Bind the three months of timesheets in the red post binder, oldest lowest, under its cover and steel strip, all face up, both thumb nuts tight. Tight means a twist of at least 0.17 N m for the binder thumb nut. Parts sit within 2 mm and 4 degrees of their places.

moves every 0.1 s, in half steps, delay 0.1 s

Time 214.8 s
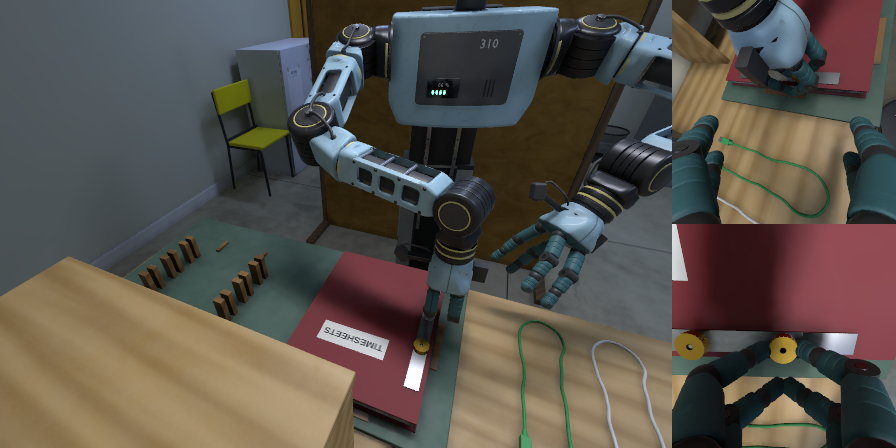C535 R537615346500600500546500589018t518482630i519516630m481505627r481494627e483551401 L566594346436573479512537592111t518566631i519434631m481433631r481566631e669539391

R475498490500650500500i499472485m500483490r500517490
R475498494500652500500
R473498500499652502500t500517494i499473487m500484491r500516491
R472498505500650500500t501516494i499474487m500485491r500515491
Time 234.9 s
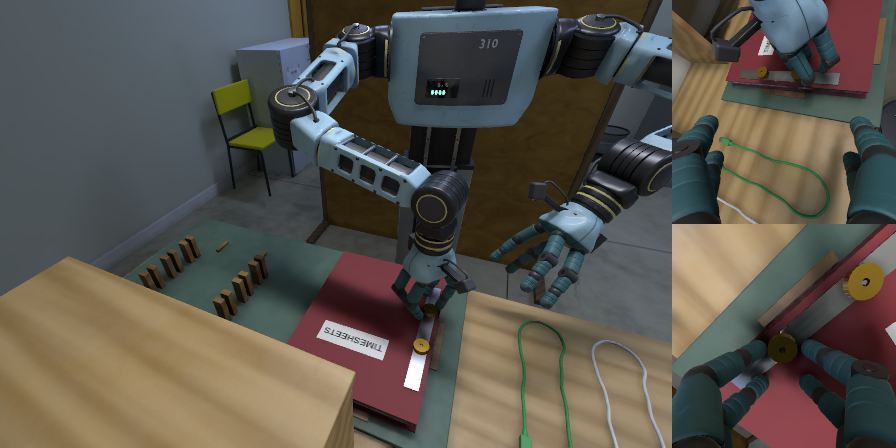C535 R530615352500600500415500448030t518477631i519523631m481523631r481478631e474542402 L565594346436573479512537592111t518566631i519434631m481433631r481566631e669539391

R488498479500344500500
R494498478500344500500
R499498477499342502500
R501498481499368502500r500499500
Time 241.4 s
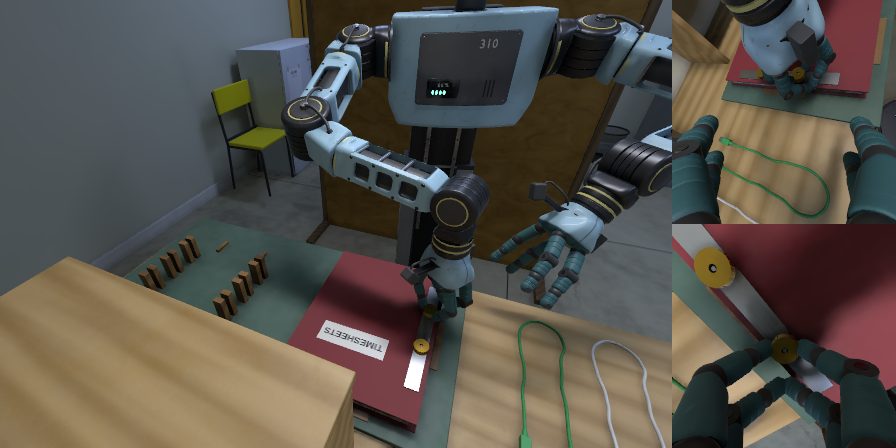C535 R537615350500600500456500590017t518484631i519518632m481505627r481496627e480548401 L566594346436573479512537592111t518566631i519434631m481433631r481566631e669539391

R503498495498568499500t502532482i500456470m500472479r500527479
R503500495498558499500
R506500499500542500500
Rt508531483i500457471m500473480r500526481
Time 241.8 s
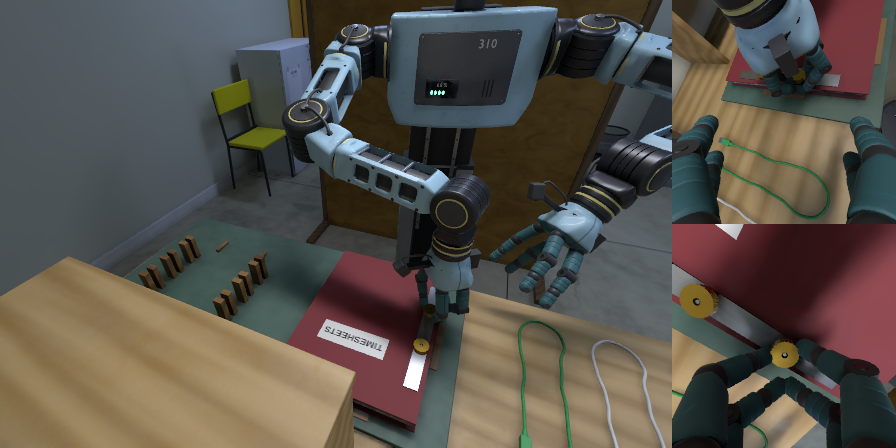C535 R536615349500600500484500599018t511484631i519518632m481505627r481496627e481549401 L565594346436574479512537592111t518566631i519434631m481433631r481566631e669539391

Rt509530484i500458473m500474482r500524482
Rt509528485i500460475m500476483r500522484
Rt509527487i500461477m500477485r500521486
R508498503500510497500i500462478m500478486
R507498507500490497500t508521491i500471485m500486492r500513492
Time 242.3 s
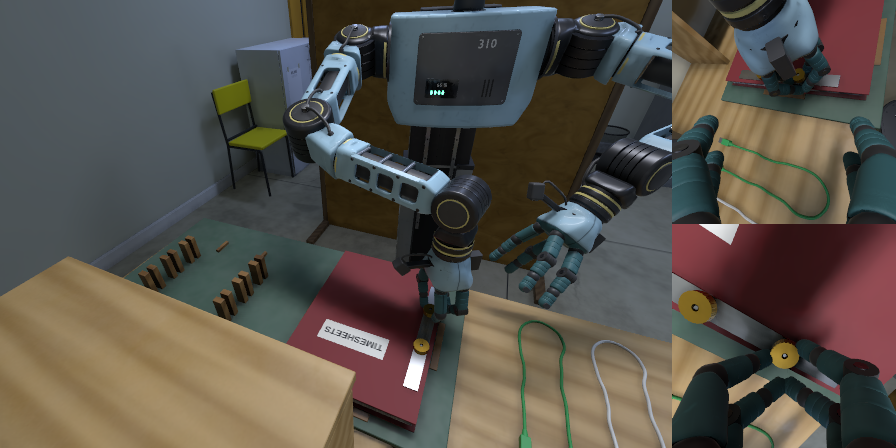C535 R536615348499600500487500599018t510483631i519518632m481506627r481496627e482549401 L565594346436574479512537592111t518566631i519434631m481433631r481566631e669539391

R506496509500468497500t508507497i500489495m500503500r500496501
R503496512501450498500t507496500i500503499m500516504r500483504
R501496516501436498500t505494500i500505499m500517504r500483504
R494496515500418500500t503494499i500505499
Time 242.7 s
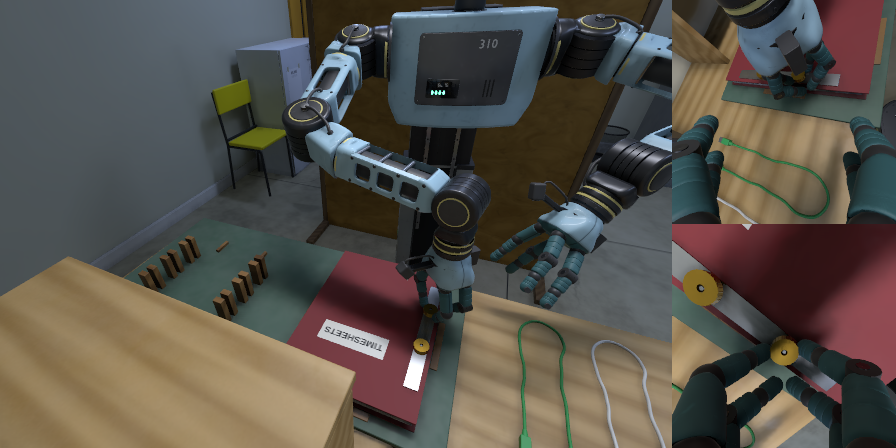C535 R537615350500600500467500594022t516481631i519519631m481513629r481487629e481548401 L566594346436573479512537592111t518566631i519434631m481433631r481566631e669539391

R488498516500400500500t502496500i500504500
R484500516500388500500t501499500i500501500
R482500514500380500500m500501500
R482498512500378500500
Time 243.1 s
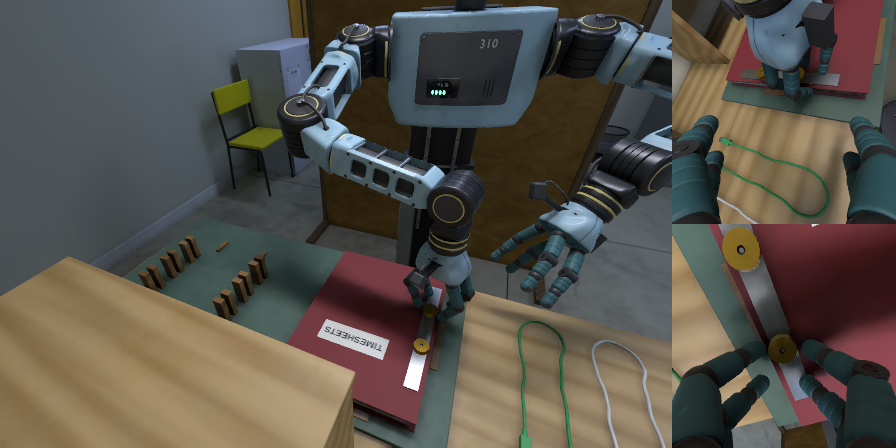C535 R535615352500600499422500563031t518477631i519523631m481523631r481478631e478547401 L566594346436573479512537592111t518566631i519434631m481433631r481566631e669539391

R481498509500378500500
R479498505502378501500
R480500503502382501500
R486498500500414500500
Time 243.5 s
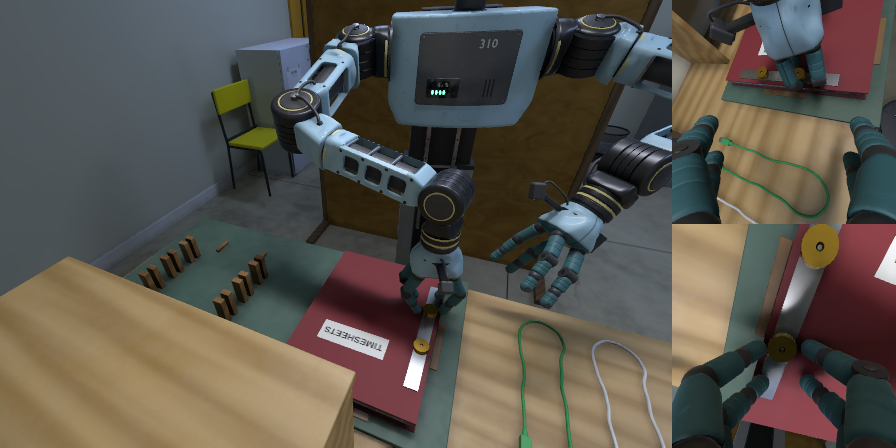C535 R532615353500600500400500500030t518477631i519523631m481523631r481478631e476544402 L565594346436573479512537592111t518566631i519434631m481433631r481566631e669539391

hold
R496500502500480500500
hold
hold
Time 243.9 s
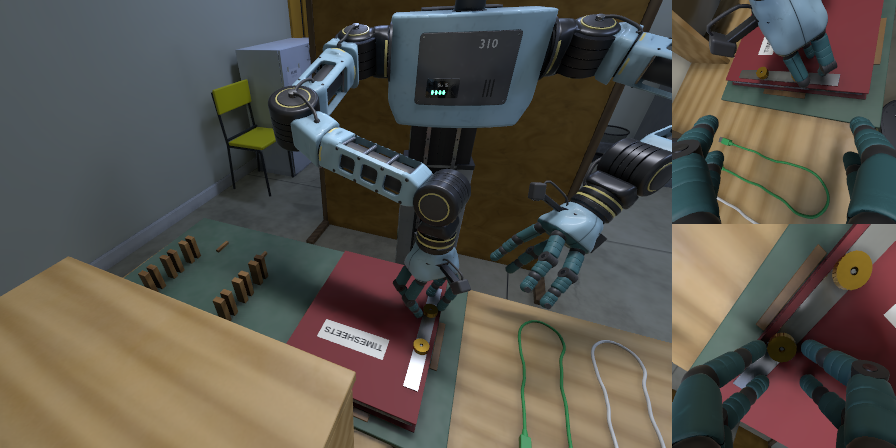C535 R531615353500600500404500471030t518477631i519523631m481523631r481478631e474543402 L565594346436573479512537592111t518566631i519434631m481433631r481566631e669539391

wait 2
R499498504t500511500i500489500m500489500r500510500
Rt500507498i500490497m500489497r500511497
R498498506t500501500i500497500m500496500r500504500
R499498504500504500500t500502499i500499500m500497500r500503500
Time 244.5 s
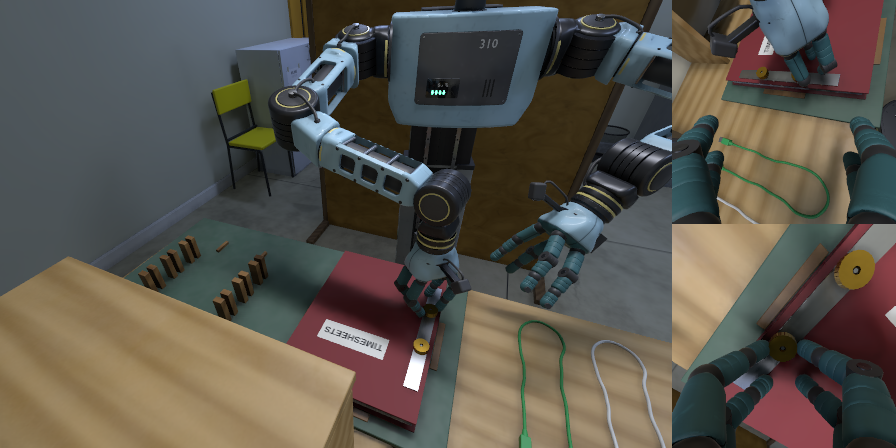C535 R531615353500600500404500471021t518481632i519518631m481516631r481484631e474543402 L566594346436573479512537592111t518566631i519434631m481433631r481566631e669539391

R501498506500514500500t500515495i500481493m500484493r500516493
R504498505500528500500t500526489i500466482m500468482r500531482
R505500503500538500500t500531483i500459472m500464473r500536473
R506498502500544500500t500525488i500465479m500477485r500523485
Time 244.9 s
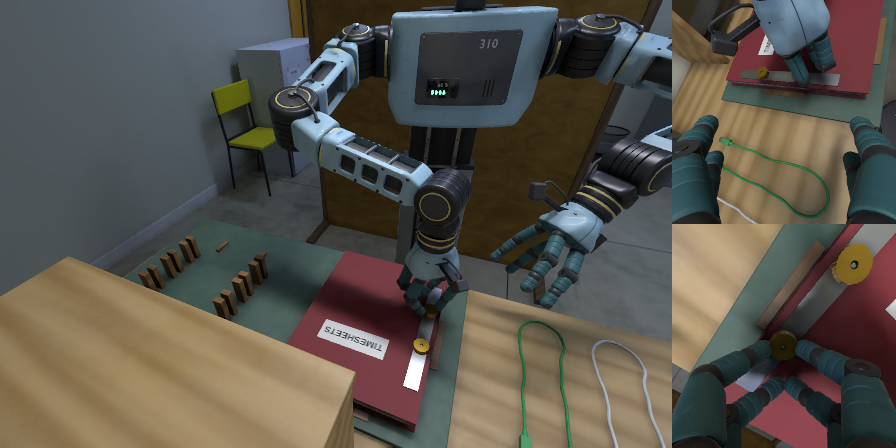C535 R531615353500600500403500477018t518483631i519517631m481505627r481495627e474543402 L566594346436573479512537592111t518566631i519434631m481433631r481566631e669539391

R504498501498546499500t500523489i500466480m500478486r500522486
R506498499498544499500t501525487i500463476m500475483r500525483
R503498500498532499500t501528485i500460472m500472479r500528479
hold
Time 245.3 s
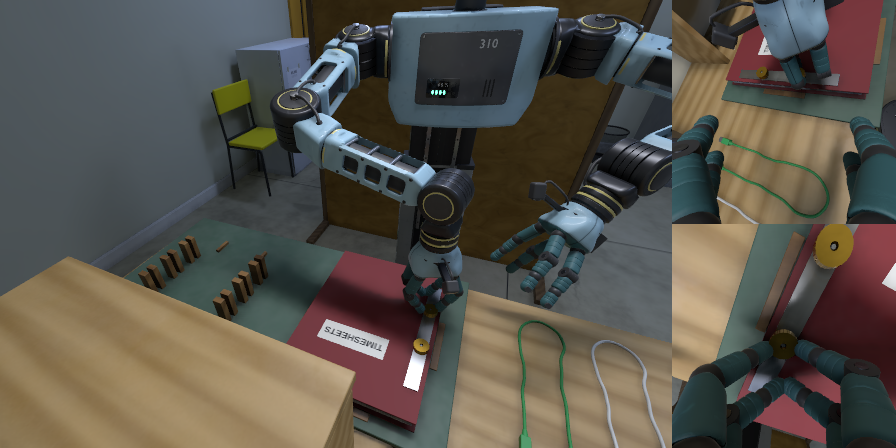C535 R533615354500600500400500501016t518484630i519516631m481505627r481495627e475544402 L566594346436573479512537592111t518566631i519434631m481433631r481566631e669539391

hold
hold
hold
hold
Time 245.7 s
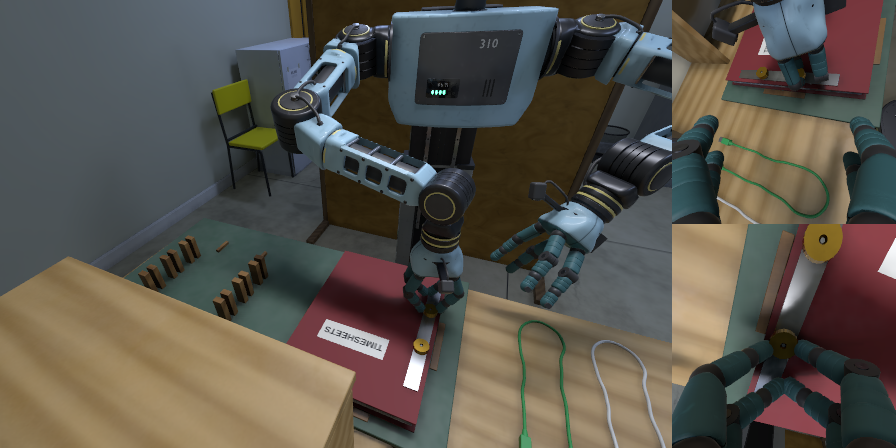C535 R533615354500600500400500508016t519484630i519516630m481505627r481495627e475545402 L566594346436573479512537592111t518566631i519434631m481433631r481566631e669539391

R498498499500514500500
R500498497500528500500
R502498497500538500500
R502498497497540500500
R502498497497542500500
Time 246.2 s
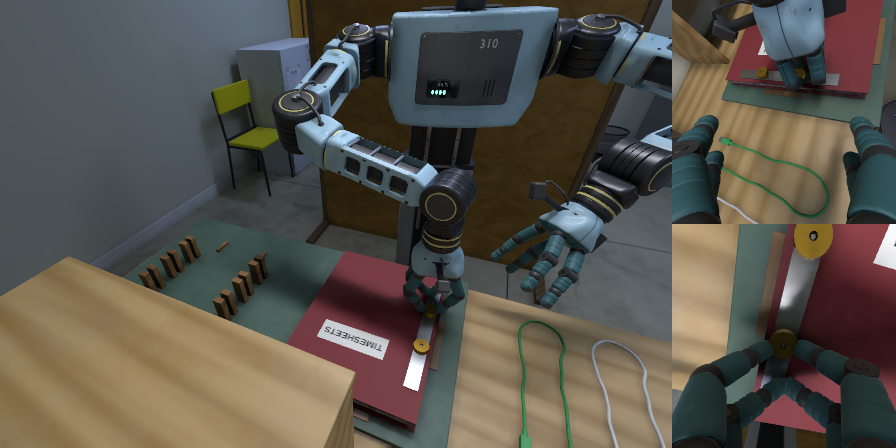C535 R534615354500600500402500519016t519484630i519516630m481505627r481495627e476545402 L566594346436573479512537592111t518566631i519434631m481433631r481566631e669539391

R502498497498540499500
R500498497500530500500
hold
hold
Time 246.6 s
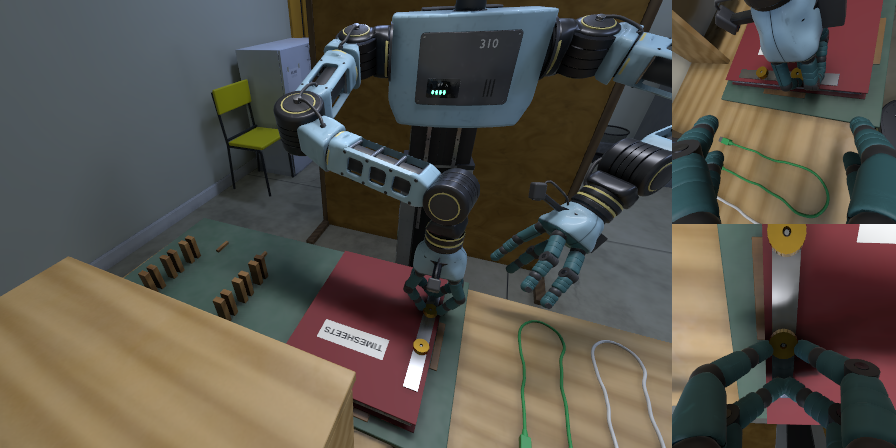C535 R535615353500600500408500539016t519484630i519516630m481505627r481495627e477546402 L566594346436573479512537592111t518566631i519434631m481433631r481566631e669539391

hold
hold
hold
R498498496498524499500
